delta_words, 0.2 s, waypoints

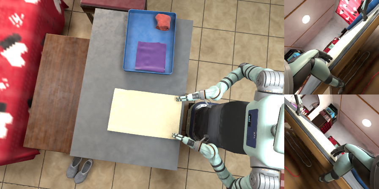R 261 1242 116, -53 85 -5, -84 -53 -8, 71, tips 13 -2 104, 18 81 105, 4 81 105. L 229 1241 -122, -49 85 18, 80 53 -30, 71, tips 13 2 105, 18 -81 105, 4 -81 105. Base. Camera 2034, 0 99 12, 100 0 0

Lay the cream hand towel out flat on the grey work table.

R right 9 near 2 tipaway 0 close 1t500500500i500499500m500499500 L right 9 down 1 near 1 close 1t500500500i500500500m500500500 B500500500
